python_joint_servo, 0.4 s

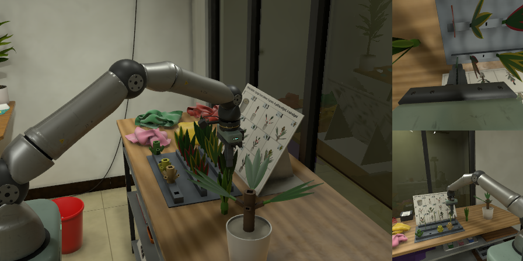R joints -20 55 0 60 0 65 20, 675 229 106, 0 0 -100, 1 100 0, 2. Torso joints 504. Base. Camera 230 -918 703, 26 89 -37, 96 -29 -2
arm.servo_j([-0.341, 0.952, 0.009, 1.044, -0.006, 1.143, 0.357])
arm.gripper.move(0.002)
torso.move(0.504)
base.move(0.000, 0.000, 0.000)

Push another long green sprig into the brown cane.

arm.servo_j([-0.320, 0.881, 0.022, 1.052, 0.012, 1.196, 0.341])
arm.gripper.move(0.000)
